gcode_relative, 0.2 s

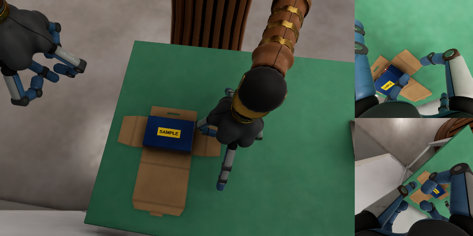R 594 -329 264, 0 0 -100, 0 100 0, 15, tips 0 0 179, 34 0 132, 0 34 132, -34 0 132. L 614 93 65, 0 -9 -100, 0 100 -9, 45, tips 0 35 167, 143 0 160, 0 -30 162, -143 0 160. Base. Camera 832 14 708, -37 -9 -93, -16 99 -3

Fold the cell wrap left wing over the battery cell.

T1 G91 G1 X0.0 Y0.0 Z0.0 A0.0 B0.0 C0.0 S15.2
T2 G91 G1 X0.1 Y0.0 Z-3.3 A-0.3 B0.0 C0.0 S43.7
T2 M100 (thumb) 0.0 -1.7 -1.4
T2 M100 (index) -2.1 0.0 1.0
T2 M100 (middle) 0.0 2.2 -0.9
T2 M100 (ring) 1.5 -0.3 1.6
